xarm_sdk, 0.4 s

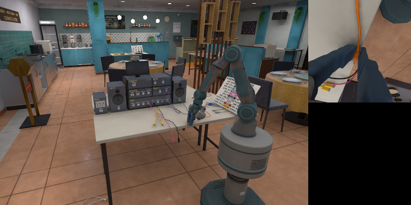R 253 324 807, -1 26 -96, -99 -16 -4, 12. Base. Camera -1006 892 1511, 91 -20 -36, -21 -98 -1
arm.set_servo_cartesian([253.3, 323.5, 807.3, -177.9, 15.1, -80.4])
arm.set_gripper_position(115)
base.move(0.0, 0.0, 0.0)

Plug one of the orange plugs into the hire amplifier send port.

arm.set_servo_cartesian([253.3, 323.2, 807.0, -177.9, 15.0, -80.5])
arm.set_gripper_position(114)
